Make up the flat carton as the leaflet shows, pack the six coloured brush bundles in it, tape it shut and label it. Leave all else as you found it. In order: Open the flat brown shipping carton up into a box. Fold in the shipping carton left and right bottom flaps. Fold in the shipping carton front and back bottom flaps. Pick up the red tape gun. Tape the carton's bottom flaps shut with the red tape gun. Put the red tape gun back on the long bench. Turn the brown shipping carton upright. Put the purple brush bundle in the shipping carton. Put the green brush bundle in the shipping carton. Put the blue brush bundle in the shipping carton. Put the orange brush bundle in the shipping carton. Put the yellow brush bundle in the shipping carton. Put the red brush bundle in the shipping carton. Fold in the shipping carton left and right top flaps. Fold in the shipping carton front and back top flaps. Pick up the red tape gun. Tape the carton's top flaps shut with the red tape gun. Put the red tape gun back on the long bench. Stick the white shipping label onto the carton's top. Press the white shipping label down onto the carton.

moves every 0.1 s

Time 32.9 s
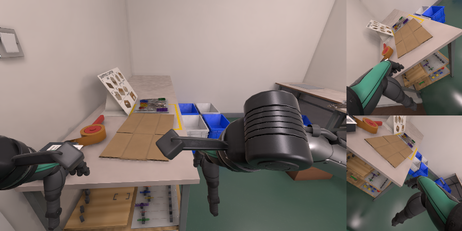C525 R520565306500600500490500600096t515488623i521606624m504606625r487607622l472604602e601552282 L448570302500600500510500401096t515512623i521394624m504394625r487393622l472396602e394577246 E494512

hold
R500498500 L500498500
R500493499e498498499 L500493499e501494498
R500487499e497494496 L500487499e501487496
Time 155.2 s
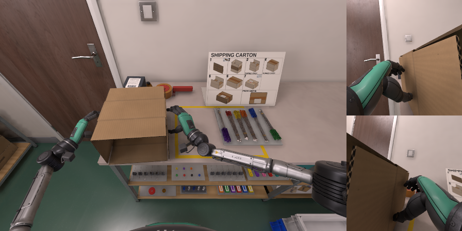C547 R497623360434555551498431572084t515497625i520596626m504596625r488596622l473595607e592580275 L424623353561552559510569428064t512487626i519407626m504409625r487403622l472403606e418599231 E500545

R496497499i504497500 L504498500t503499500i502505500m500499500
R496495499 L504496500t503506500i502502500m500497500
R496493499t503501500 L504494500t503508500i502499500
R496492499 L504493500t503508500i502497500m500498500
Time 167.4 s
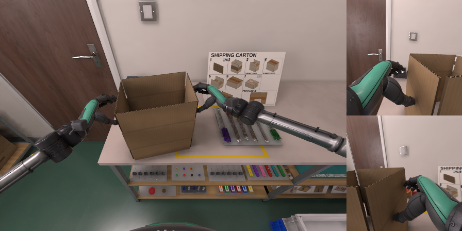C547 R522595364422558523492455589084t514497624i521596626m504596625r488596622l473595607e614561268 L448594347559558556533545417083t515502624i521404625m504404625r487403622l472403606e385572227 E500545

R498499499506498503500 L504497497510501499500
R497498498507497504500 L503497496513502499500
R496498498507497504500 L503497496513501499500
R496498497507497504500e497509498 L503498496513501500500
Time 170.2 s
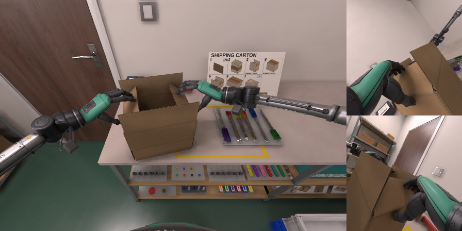C547 R515593359434574513437436544083t515498624i522596625m504596625r488596622l473595607e610546281 L459590343557568545450573454084t515503624i522404625m504404625r487403622l472403606e385571235 E500545

R495502498501495491500t500500501 L506503502496506510500i501503500
R496502498501497494500 L504502501497504507500
R498502499
R499502499500499498500
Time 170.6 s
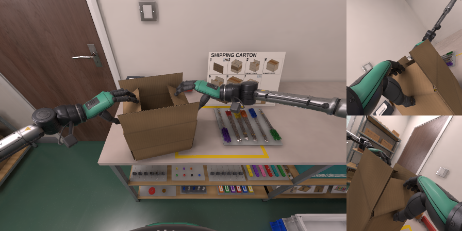C547 R514593358438578512432440541083t514497625i522596625m504596625r488596622l473595607e609542283 L460591343554574540442567453084t515503624i522404625m504404625r487403622l472403606e381564240 E500545

hold
Rt501501500i500497501 Li500502501
hold
R498501499501500495500 L502500500499500505500
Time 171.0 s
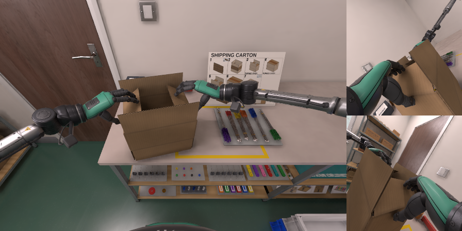C547 R514593358439579512431441541083t514498625i522596625m504596625r488596622l473595607e608542283 L460591343553574540442567453083t515502624i522404626m504404625r487403622l472403606e381564240 E500545

R498500499502499491500 L502500500498501509500
R498500500502497490500i500498501 L501499501497502510500
R498502501502494491500 L501501501496502508500i500502500
R499503502502491493500t500499500 L501504502496503506500t501500500i500502500
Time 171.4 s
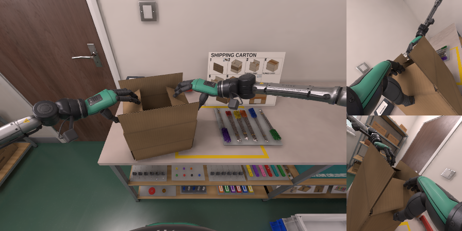C547 R514593358449585511422448535082t515498625i521596626m504596625r488596622l473595607e607536285 L460591343545582536433557452081t515500625i521404626m504404625r487403622l472403606e378556245 E500545

R499504503501490495500i500498500 L502508503496504505500t500502500
R499505504500489496500 L502510504495504504500
R499506504501488495500 L503510504495504504500t500502500
R499505504501489494500 L502508503496504505500
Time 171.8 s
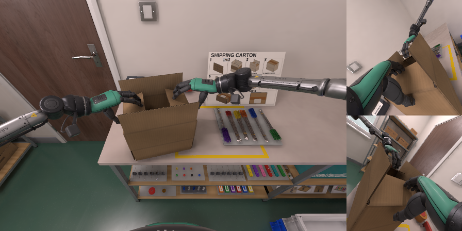C547 R514595360452588505415452522084t515497625i521596626m503596625r488596622l473595607e602535290 L461595344542586528428550453083t515502624i521404625m504403625r487403622l472403606e380557249 E500545

R499505503501490493500m501500500 L501507503496504507500
R499505503501491492500i500498500 L500505503495504508500
R499505503501491491500 L500504503495505508500
R498504503502491491500 L500504502495505508500
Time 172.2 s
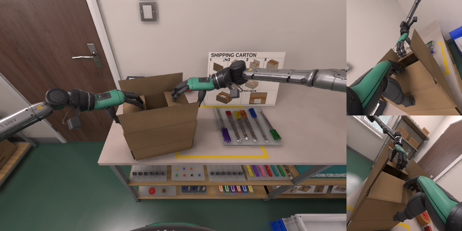C547 R514596361461592501408461510084t515497625i521595626m503597625r488596622l473595607e595533294 L461597345534592520420540455083t515502625i521405626m504403625r487403622l472403606e382558254 E500545

R498504503502491491500 L499505502496504508500i499502500m499501500
R498504503501491491500 L499504501496504508500
R499504503501492491500i500500499m501499501 L498503501496504508500m499502500
R500503502501495494500 L498501501497503506500i500501500m500503500
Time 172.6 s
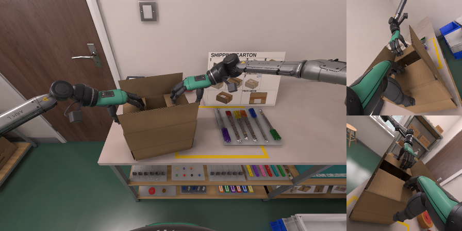C547 R514598362471596499404471498083t515497625i521594625m504597625r488596622l473595607e589530298 L460598345525596513414528458084t515502625i521405625m503402625r487403622l472403606e384558259 E500545

Ri500501500
Rm501499500 Lm501504501
Ri500501501m501498500
R499502500 Lm501504501
R498504500500499497500 L498503499499500502500i500500501m500505500
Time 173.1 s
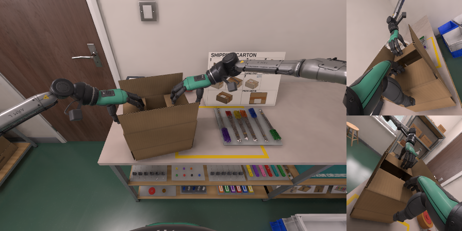C547 R514598362472596499404472497084t515497625i521596626m504597625r488596622l473595607e588530298 L460598345524596512413527459084t515502625i521405625m504402626r487403622l472403606e384558260 E500545

R498506500500499496500 L497505499498501503500i500499500
R498507500500499495500 L496506500497501504500m500505500
R498507500500499495500 L496505500498501504500
R498504500500499496500 Lm500505500
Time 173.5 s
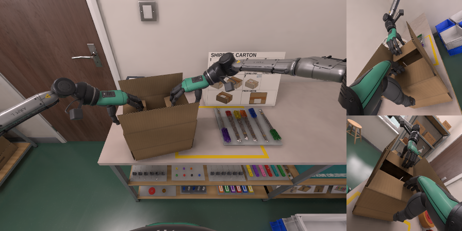C547 R513600362478597499403478496084t515497625i521596626m504596625r488596622l473595607e585529299 L459600345520598510411522459084t515502625i521404625m504403625r487403622l472403606e385558261 E500545

L498502500499500502500
hold
hold
R501505500500499497500 L498504500499501502500m500505500
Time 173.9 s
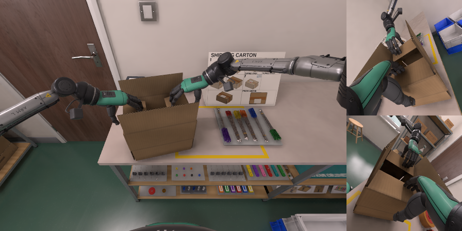C547 R513600362479598499402479495084t515497625i521596626m505596625r488596622l473595607e585529300 L458600345518598509411520459083t515502625i521404625m504403625r487403622l472403606e385558261 E500545

R502508501501498496500 L496507500498502503500
R502507501m500498501 L496506500
L498503500
L499501500500500501500
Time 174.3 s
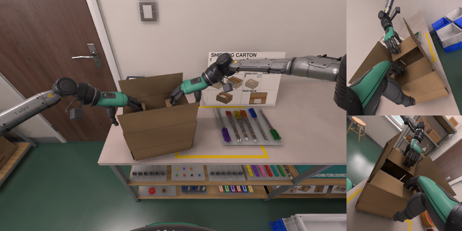C547 R514602362482598499402482493084t515497625i521596626m504597625r488596622l473595607e584529300 L457602344516598507410518461083t515502625i521404625m504403625r487403622l472403606e385558262 E500545

hold
hold
R501504501500500496500m500497500 L498503500498499503500m499506501
R503507501500500494500 L497505500498499505500
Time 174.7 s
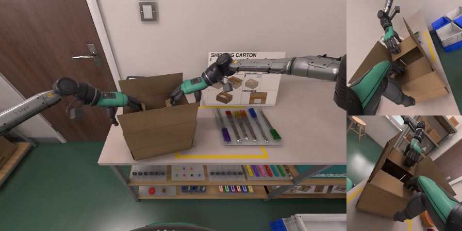C547 R514603362483599499402483493084t515497625i521596626m504597626r488596622l473595607e583529300 L457602344515599507410516460083t515502625i521404625m504403625r487403622l472403606e385558262 E500545

R502506501500500495500 L497505500498500504500
L498503500499500502500
L499501500
R501501500m500497500
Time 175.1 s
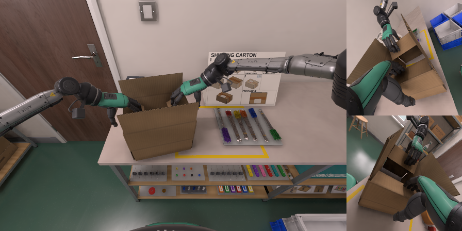C547 R515604362487599499401487493084t515497625i521596626m504597625r488596622l473595607e582528301 L456603344511599505409512460083t515502625i521404625m504404626r487403622l472403606e386558263 E500545

R501501500500500499500 L499501500500500501500m500505500
R502504501500500496500 L497503500499500503500
R503507502500500494500m500496500 L495506499498500505500
R503506502 L496505499498500504500
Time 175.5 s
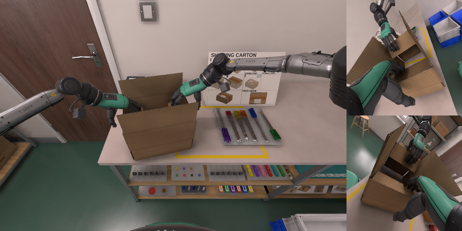C547 R516605363492600499401492493084t515497625i521596626m504596625r488596622l473595607e581528301 L455605344507600504408508460083t515502625i521404625m504404626r487403622l472403606e386558264 E500545

L498502500
hold
Lm500505499
R500500500m500496501 L500500500
R498497500500500502500 L502497501501499497500
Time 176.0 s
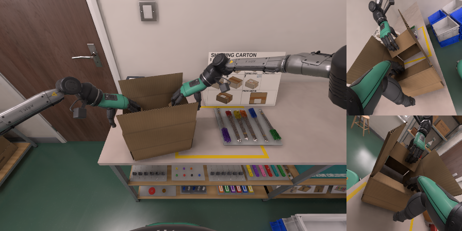C547 R516606363492600499401492493084t515497625i521596626m504596625r488597622l473595607e580528301 L455605344506600503408507460083t515502625i521404625m504405625r487403622l472403606e386558264 E500545

R496494499500501505500m501496501 L504493501502499495500m499504500
R495491499499501507500 L505490501503500493500
R496490498499500508500 L505489501503500493500
R497488499500500507500 L504489500503499493500m500502501
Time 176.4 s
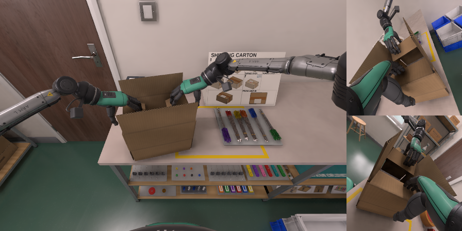C547 R513602362482598499402482494083t515497625i521596626m505595626r488597622l473595607e583529300 L457601345516598507410518460082t515502625i521404625m503406625r487403622l472403606e385558262 E500545

R499488499500501507500m500497500 L503488500503498494500
R499486499500502506500 L502487499502498494500m500501501
R501487499499502506500m499499500 L500487498502499495500
R503486500499502506500 L497486498502499495500m500499500
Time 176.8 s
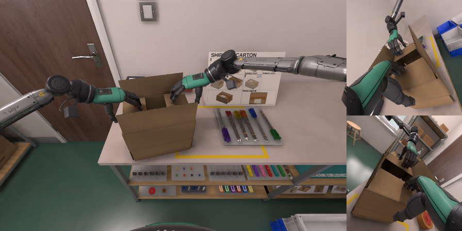C547 R513596362473596499404473496083t515497625i521596626m504594626r488597622l473595607e587529299 L458595344524596512412526459082t515502625i521404625m504406626r487403622l472403606e384557259 E500545

R504489501500501506500 L496487498502499495500
R503493500500501503500m500500499 L497492499
Rm500501500 Lm500499500
R500499500m500502500 Lm500498500
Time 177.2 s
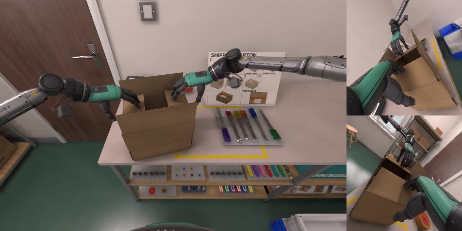C547 R514594362470595499405470497083t515497625i521596626m504594625r488597622l473595607e589529297 L457593344527595513414530459083t515502625i521404625m504405626r487403622l472403606e382556257 E500545

hold
Rm500502500 L500499500501500499500
R499503500 L497496499502500496500
R498507499500500498500m500502500 L494493498503500493500
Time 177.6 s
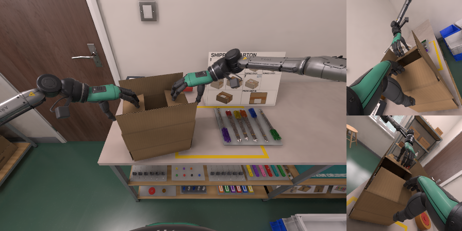C547 R514594362470595499405470497084t515497625i521596626m504596625r488597622l473595607e589529297 L456592344530594515415534460083t515502625i521404625m504404626r487403622l472403606e382555256 E500545

R497509498 L491492497504500491500
R497508498500500497500 L491493498504500492500
L494496499502500495500
R500502500
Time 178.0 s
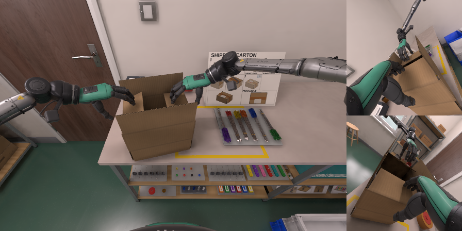C547 R513597362473596499404473498084t515497625i521596626m504597625r488597622l473595607e588530298 L454589343539590519419543461083t515502625i521404625m504404626r487403622l472403606e380555252 E500545

hold
Rm500499500
hold
R499501500500498499500 L503501501499501504500
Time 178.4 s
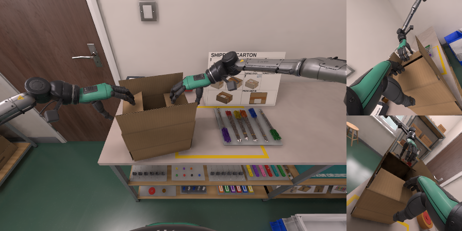C547 R513597362473596499404473497085t515497625i521596626m504598625r488597622l473595607e588530298 L454589343539590518418543461083t515502625i521404625m504404626r487403622l472403606e380555252 E500545

R499502500500497498500m500498500 L506503502497502508500
R500504500500497497500 L508504503496503510500
R501505500500497497500m501498500 L508507502495503509500
R500506500500498496500 L507509502496502507500
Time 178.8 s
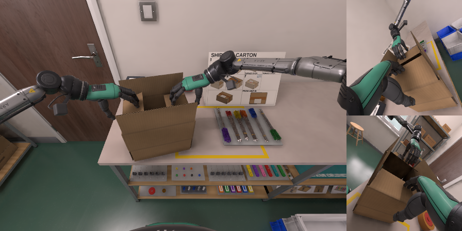C547 R513598362476597498403476493084t515497625i521596626m504597625r488597622l473595607e586530299 L457592344527596511412530462083t515502625i521404625m504404626r487403622l472403606e382556257 E500545

R500507500500498496500 L506512501498501506500
R501507500501499495500 L504515500499501505500
R502508501501500495500 L502517500498500505500
R503509501500500494500m501497500 L500518499497500506500
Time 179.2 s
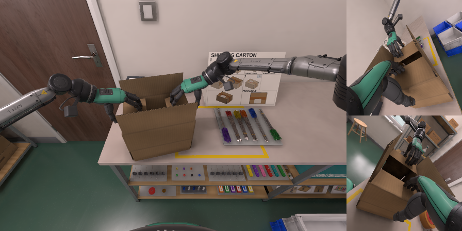C547 R514601362482598499402482492084t515497625i521596626m504597625r488597622l473595607e584530300 L458598344520598509410522462084t515502625i521404625m503403625r487403622l472403606e384557261 E500545

R504509501500500494500 L497518499497500508500m501501500
R505509502501500494500m500497500 L494516499496500509500
R506508502501500494500 L493514499496500509500
L495509499498500506500m501503500
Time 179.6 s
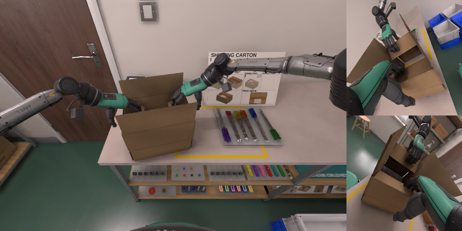C547 R516605363490600499401490492084t515497625i521597626m505597625r488597622l473595607e582529301 L455604344509600504408510462085t515502625i521404625m504401625r487403622l472403606e386558263 E500545

R502502501500500498500m499497501 L497504499499500503500m500504500
Ri500499500 Lm500504500r500501500
Lm500505500
Ri500499499
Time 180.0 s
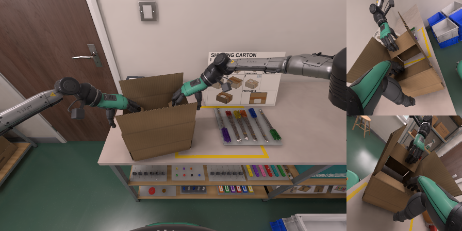C547 R516605363491600499401491491084t515497625i521596625m504597625r488597622l473595607e581529301 L455605343508600504408509462085t515502625i521403625m504402625r487403621l472403606e386558263 E500545

R501501500500500499500
R503503502500498499500m499496500 L496502501500503501500m500506501
R506504503500496498500 L493504501499505501500
R505504502 Li501501501
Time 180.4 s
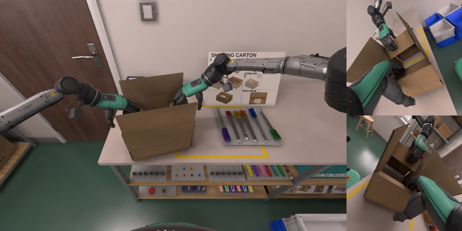C547 R518606363492600499401492488085t515497625i521597624m504597625r488597622l473595607e580530301 L453606344507600503406508466084t515502625i521403625m504402625r487403621l472403606e386558264 E500545

Ri499499501 L497501500500501501500m500507500
Lr500502500
Li500501500
R501500501500499500500m500495501 L498500500
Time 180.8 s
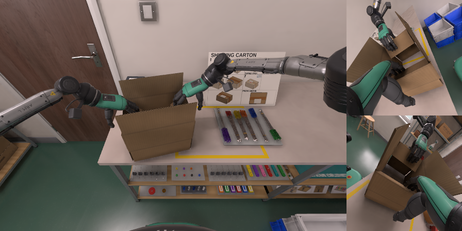C547 R518606363493600499401493488085t515497625i520597625m503597625r488597622l473595607e580530301 L453606344507600503406507466084t515502625i522404626m504403625r487404621l472403606e386558264 E500545

R503501502500497499500m501495500 L495502501499502501500r500501501
R506503503500496498500m501494500 L492503500499504501500i499501500m500507500
R505502503500497498500i501498501 L494502500500504501500
hold
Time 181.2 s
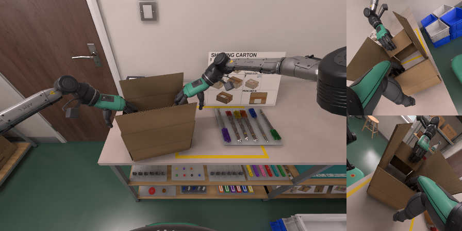C547 R520607364494600498402494483085t515497625i521597625m504597625r488597622l473595607e578531302 L451607343506600502405506470083t515502625i521404626m504404625r488403622l472403606e387558264 E500545

hold
R501500500i500497500m500494500 Lr500501500
R501500500501499500500 L498500500m499506500
R504501502501497499500 L495501500500502501500i500501500
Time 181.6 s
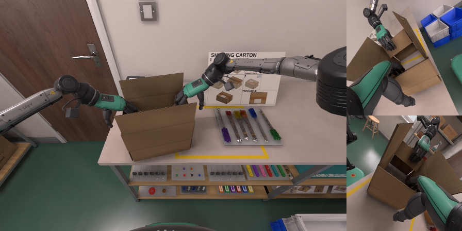C547 R520607364494600499402494482084t515497625i521596625m504596625r488597622l473595607e578531302 L451607343505600502405506471083t515502625i521404626m504404625r487403622l472403606e387558264 E500545

R508502504501495498500 L491502500499505502500i500501499
R507501504500496499500
L496501500r500501499
L498500500
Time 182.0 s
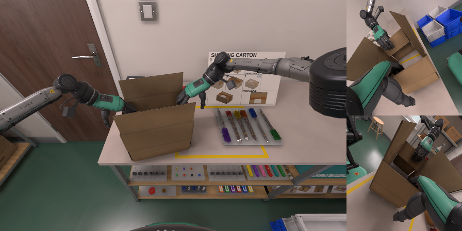C547 R522608365496600499403495478084t515497625i521597625m504596625r488597622l473595607e575533302 L449607343504600501403504475083t515502625i521404625m503404625r487404621l472403606e387558265 E500545

Lm501506500
R500499500 L499499500
R496498498500504501500i499497501m500496500 L504499500501496499500i501500501
R491496494500507502500 L509497499501493498500
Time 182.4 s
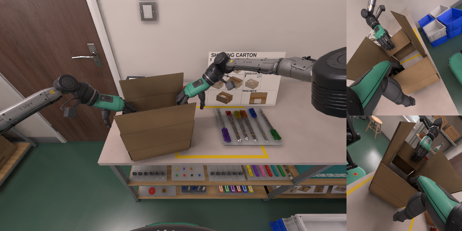C547 R521608365495600499402495481083t515497625i521595626m504595625r488597622l473595607e576533302 L450607343505600502404505472082t515502625i521404625m504406625r487404621l472403606e387558265 E500545

R489493493500508503500i499497500 L512494499501492497500i500500501r500500501
R489491493500508504500i500498500 L513491499502493496500r500499501
R489488495499506506500i500500499m499499500 L513489500502494494500m500501500
R489486496499504508500i501502500m499500500 L511487501503496493500m500499500
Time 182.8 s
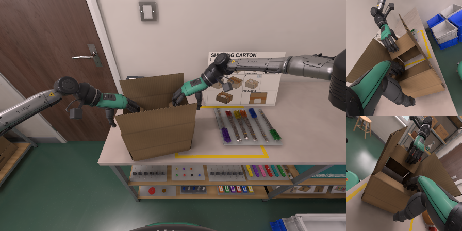C547 R516604362488599499401488491081t515497625i520593625m504593625r488597622l473595607e582529301 L456603344511599505408512463081t515502625i521404626m504409625r487403622l472403606e386558263 E500545

R492486498499502509500i501503500m499501500 L508485501503498492500m500497500
R495486498499501509500 L505484501503499492500m500496500
R498485499499500508500i500501500m500502500 L503484500503500493500m500496500
R500483500500499506500m501502500 L501484499503500494500
